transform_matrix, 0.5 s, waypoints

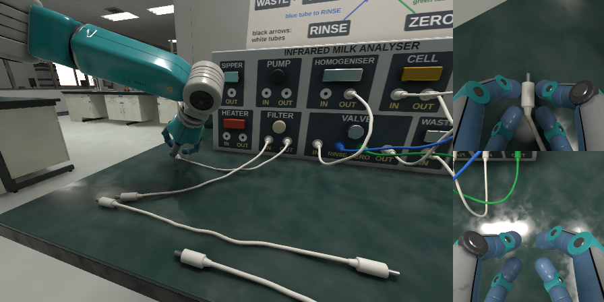R 449 -368 229, 57 0 -82, -57 -71 -40, 22, tips 0 -18 123, 18 0 123, 0 18 123, -18 0 123. L 574 306 38, 40 58 -71, 87 0 50, 22, tips 0 18 123, 18 0 123, 0 -18 123, -18 0 123. Base. Head 19 19. Camera 166 30 191, 89 31 -33, 32 -95 0
right matrix: 0.584 -0.574 0.573 0.449 -0.702 -0.712 0.002 -0.368 0.407 -0.403 -0.819 0.229; gripper: 0.022; thumb: 0.000 -0.018 0.123; index: 0.018 0.000 0.123; middle: 0.000 0.018 0.123; ring: -0.018 0.000 0.123
left matrix: -0.293 0.866 0.405 0.574 0.813 0.004 0.582 0.306 0.503 0.500 -0.705 0.038; gripper: 0.022; thumb: 0.000 0.018 0.123; index: 0.018 0.000 0.123; middle: 0.000 -0.018 0.123; ring: -0.018 0.000 0.123
base: 0.000 0.000 0.000
head: 0.331 0.331

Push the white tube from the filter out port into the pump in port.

right gripper: 0.023
left matrix: -0.293 0.866 0.404 0.572 0.814 0.004 0.581 0.308 0.502 0.500 -0.706 0.025; thumb: 0.000 0.017 0.123; index: 0.017 0.000 0.123
head: 0.328 0.331
